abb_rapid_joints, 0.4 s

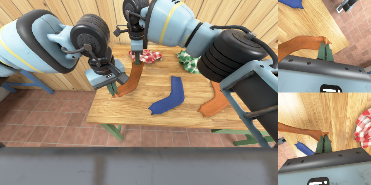R joints 124 -2 -82 51 -92 99 -38, 611 10 944, -1 -1 -100, 100 1 -1, 3. L joints 122 32 -81 117 -84 99 -60, 423 105 940, -1 0 -100, -57 82 1, 3. Torso joints 358. Base. Head 0 55. Camera 203 1 1247, 57 0 -82, 0 -100 0
T_ROB_R: MoveAbsJ [123.6,-1.5,-82.0,51.0,-92.5,98.5,-38.2], vmax, fine, tool0;
T_ROB_R: g_MoveTo 3.4;
T_ROB_L: MoveAbsJ [121.8,32.2,-80.5,116.9,-83.8,98.6,-60.0], vmax, fine, tool0;
T_ROB_L: g_MoveTo 2.9;
Set_torso [357.6];
Set_base [0.0,0.0,0.0];
Set_head [0.1,55.0];

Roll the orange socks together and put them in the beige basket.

T_ROB_R: MoveAbsJ [123.6,-1.4,-82.0,51.1,-92.5,98.5,-38.2], vmax, fine, tool0;
T_ROB_R: g_MoveTo 0.0;
T_ROB_L: MoveAbsJ [121.8,32.1,-80.5,116.9,-83.8,98.6,-60.0], vmax, fine, tool0;
T_ROB_L: g_MoveTo 0.0;
Set_base [-0.8,-37.4,-0.1];
